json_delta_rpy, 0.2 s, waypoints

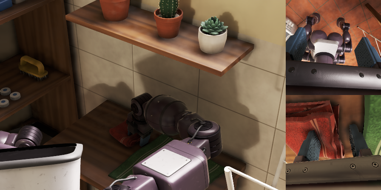R 804 -347 819, 16 11 -98, -79 -58 -19, 57. L 529 6 902, 0 0 -100, 0 -100 0, 94. Camera -579 -221 1988, 81 -9 -57, -12 -99 -2

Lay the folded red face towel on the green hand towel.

{"right": {"position": {"x": 0.0, "y": 0.0, "z": -4.1}, "rotation": {"roll": 0.0, "pitch": 0.1, "yaw": 0.0}, "grip": 0.41}, "left": {"position": {"x": 0.6, "y": -0.3, "z": -0.2}}}
